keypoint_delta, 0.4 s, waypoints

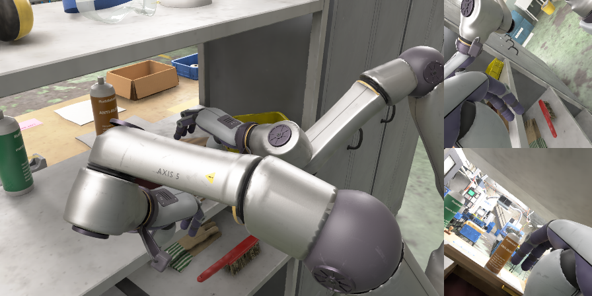R -71 427 803, -53 73 44, -55 -69 48, 48, tips 17 21 137, 26 85 138, 6 87 138, -15 84 134. L -83 482 556, -12 94 33, -65 18 -74, 60, tips 16 -13 137, 26 -89 138, 5 -90 138, -15 -90 134. Camera 1554, 0 47 88, 100 0 0

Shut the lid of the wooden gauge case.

R516547484506507496499503502t499495500i500500500m500499500r500501499 L500500500497501497503499503t500500500i500500500m500499500r500500500
